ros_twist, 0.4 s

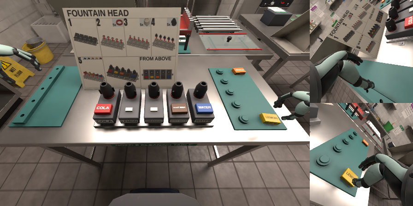R 431 -428 68, 0 -1 -100, 99 -14 1, 35, tips 13 18 104, 17 64 105, 4 67 105. L 526 415 153, 0 0 -100, -82 58 0, 63, tips 13 -1 105, 18 -77 106, 4 -77 105. Base. Head 0 37. Camera 224 0 405, 59 0 -81, -1 -100 0

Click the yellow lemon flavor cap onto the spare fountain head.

right_twist: {linear: {x: 0.000, y: -0.001, z: -0.010}, angular: {x: 0.00, y: 0.00, z: 0.00}}
right_gripper: {position: 0.041}
right_thumb: {thumb_x: 0.000, thumb_y: -0.016, thumb_z: 0.002}
right_index: {index_x: 0.000, index_y: 0.010, index_z: 0.000}
right_middle: {middle_x: 0.000, middle_y: 0.003, middle_z: 0.000}
left_twist: {linear: {x: 0.000, y: 0.000, z: 0.000}, angular: {x: 0.00, y: 0.00, z: 0.00}}
left_gripper: {position: 0.063}
left_thumb: {thumb_x: 0.000, thumb_y: 0.000, thumb_z: 0.000}
left_index: {index_x: 0.000, index_y: 0.000, index_z: 0.000}
left_middle: {middle_x: 0.000, middle_y: 0.000, middle_z: 0.000}
cmd_vel: {linear: {x: 0.000, y: 0.000}, angular: {z: 0.000}}
head: {pan: 0.00, tilt: 0.00}
